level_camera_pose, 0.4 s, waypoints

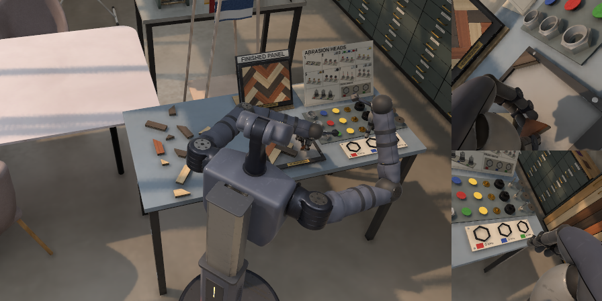R 637 1170 1288, 0 100 0, 52 0 85, 96, tips 15 -12 123, 21 106 124, 4 106 125, -13 107 122, -28 104 102. L 446 1467 1462, 0 100 -1, 6 -1 -100, 13, tips 15 -33 124, 24 -61 125, 6 -61 125, -10 -43 56, -22 -41 51. Base. Camera 1530, 3 72 69, 100 -5 0
R659793572500600500552500585096t500500500i500500500m500500500r500500500l500500500 L611867616500600499506499400013t500500500i500500500m500500500r500500500l500500500 B500500500

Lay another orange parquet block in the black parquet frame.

R659792572 L625870613500600500528500404001t501489497i499506498m500504498r500499499
